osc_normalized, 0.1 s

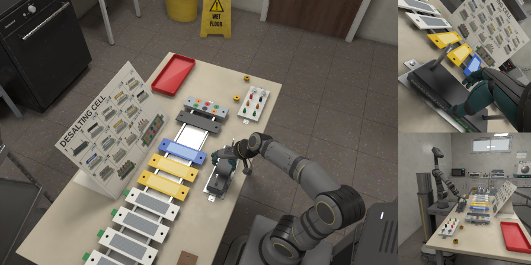R 342 -174 45, 0 2 -100, 100 -1 0, 55, tips 12 5 105, 18 73 105, 3 73 105. Base. Camera 190 391 1033, 24 -54 -80, -92 -40 0

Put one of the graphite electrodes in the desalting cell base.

[0.008, 0.018, 0.128, -0.001, -0.001, 0.096, -0.50, -0.002, -0.014, 0.000, 0.000, 0.012, -0.001, -0.001, 0.012, -0.001, 0.000, 0.000, 0.000]
